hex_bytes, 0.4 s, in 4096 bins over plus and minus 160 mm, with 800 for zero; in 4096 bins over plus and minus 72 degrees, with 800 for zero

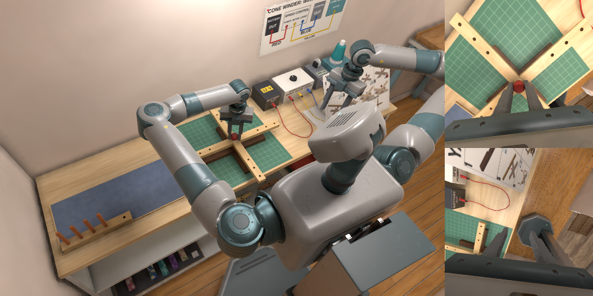R 450 852 832, -11 99 -9, 64 0 -77, 60. L 78 1005 823, 0 100 0, 99 0 -11, 30. Base. Camera 1101, 2 80 60, 100 -3 0

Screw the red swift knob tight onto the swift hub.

8008008008008008008707F48018037FD7FE7F8A61800800800
